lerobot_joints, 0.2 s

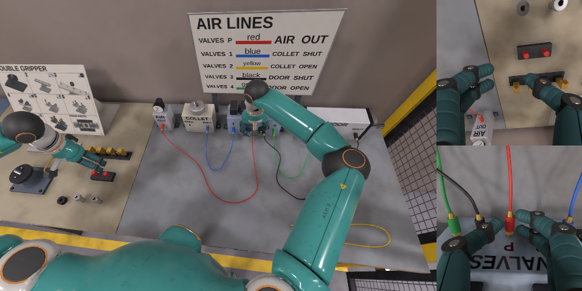R joints 96 55 -69 82 -94 88 134, 587 -193 62, 11 -2 -99, -8 100 -3, 16, tips 0 -17 146, 12 16 147, -12 16 147. L joints 85 105 -49 132 -70 88 132, 348 321 164, 10 -1 -99, 16 99 1, 40, tips 0 29 145, 12 -28 147, -12 -28 146. Torso joints 450. Base. Camera 106 -171 732, 51 14 -85, 13 -99 -8
{"right_j1.pos": 95.9, "right_j2.pos": 54.7, "right_j3.pos": -69.3, "right_j4.pos": 82.1, "right_j5.pos": -94.1, "right_j6.pos": 87.6, "right_j7.pos": 133.8, "right_grip.pos": 12, "right_thumb_x.pos": 0.0, "right_thumb_y.pos": -16.8, "right_thumb_z.pos": 145.6, "right_index_x.pos": 11.5, "right_index_y.pos": 15.8, "right_index_z.pos": 146.9, "right_middle_x.pos": -11.5, "right_middle_y.pos": 15.9, "right_middle_z.pos": 146.6, "left_j1.pos": 85.2, "left_j2.pos": 105.3, "left_j3.pos": -49.4, "left_j4.pos": 132.0, "left_j5.pos": -70.2, "left_j6.pos": 88.4, "left_j7.pos": 132.4, "left_grip.pos": 32, "left_thumb_x.pos": 0.0, "left_thumb_y.pos": 29.0, "left_thumb_z.pos": 145.2, "left_index_x.pos": 11.5, "left_index_y.pos": -27.9, "left_index_z.pos": 146.6, "left_middle_x.pos": -11.5, "left_middle_y.pos": -27.9, "left_middle_z.pos": 146.5, "t1.pos": 449.8, "forward.pos": 0.0, "left.pos": 0.0, "turn_left.pos": 0.0}

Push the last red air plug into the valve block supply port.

{"right_j1.pos": 95.9, "right_j2.pos": 54.7, "right_j3.pos": -69.3, "right_j4.pos": 82.2, "right_j5.pos": -94.1, "right_j6.pos": 87.6, "right_j7.pos": 133.8, "right_grip.pos": 16, "right_thumb_x.pos": 0.0, "right_thumb_y.pos": -19.5, "right_thumb_z.pos": 145.9, "right_index_x.pos": 11.5, "right_index_y.pos": 18.4, "right_index_z.pos": 146.8, "right_middle_x.pos": -11.5, "right_middle_y.pos": 18.4, "right_middle_z.pos": 146.9, "left_j1.pos": 85.2, "left_j2.pos": 105.4, "left_j3.pos": -49.4, "left_j4.pos": 132.0, "left_j5.pos": -70.2, "left_j6.pos": 88.4, "left_j7.pos": 132.4, "left_grip.pos": 31, "left_thumb_x.pos": 0.0, "left_thumb_y.pos": 29.1, "left_thumb_z.pos": 145.2, "left_index_x.pos": 11.5, "left_index_y.pos": -28.4, "left_index_z.pos": 146.5, "left_middle_x.pos": -11.5, "left_middle_y.pos": -27.6, "left_middle_z.pos": 146.4, "t1.pos": 449.8, "forward.pos": -0.1, "left.pos": 0.0, "turn_left.pos": 0.0}
